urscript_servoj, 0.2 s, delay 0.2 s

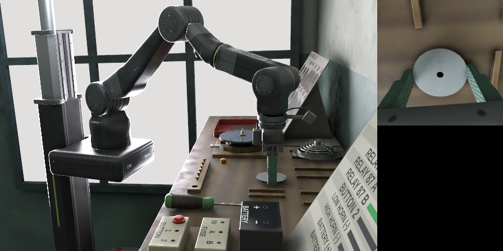R joints 18 63 42 0 75 -32, 700 -279 17, 0 0 -100, 23 -97 0, 71. Torso joints 424. Base. Camera 893 -1253 378, -38 90 -23, 92 38 -4
servoj([0.3188, 1.0956, 0.7413, 0.0032, 1.3051, -0.5520])
rq_move(91)
set_torso([0.424])
set_base([0.000, 0.000, 0.0000])

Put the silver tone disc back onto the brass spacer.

servoj([0.2886, 0.9839, 0.8409, 0.0031, 1.3167, -0.5217])
rq_move(107)
set_base([0.000, 0.000, -0.0001])
